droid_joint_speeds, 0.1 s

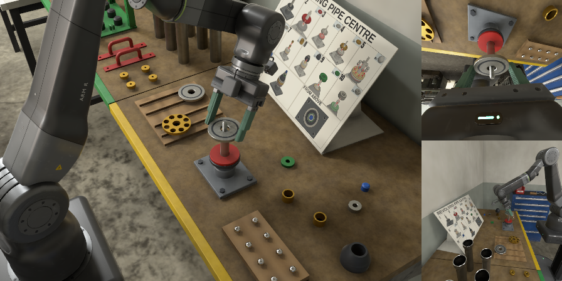R joints -14 40 80 -3 90 -5, 483 30 148, -47 -17 -86, 33 -94 0, 74. Torso joints 480. Base. Camera 114 -599 809, 34 64 -69, 87 -48 -2

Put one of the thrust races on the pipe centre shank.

[0.00, 0.03, 0.03, 0.00, -0.06, 0.00, 0.48, 0.000, 0.000, 0.000, 0.00]
